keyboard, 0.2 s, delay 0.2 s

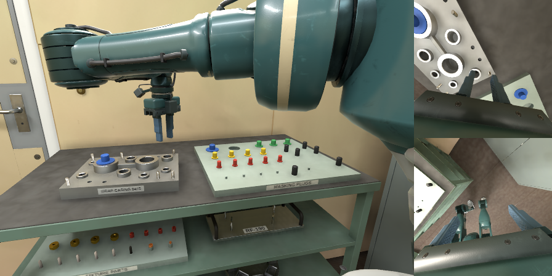R 583 44 437, 0 100 0, 94 0 -35, 110. L -137 191 667, -1 100 0, 56 1 83, 35. Base. Camera 292, 0 29 96, 100 1 0

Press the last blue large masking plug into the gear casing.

L> d40 f1 w24 q1
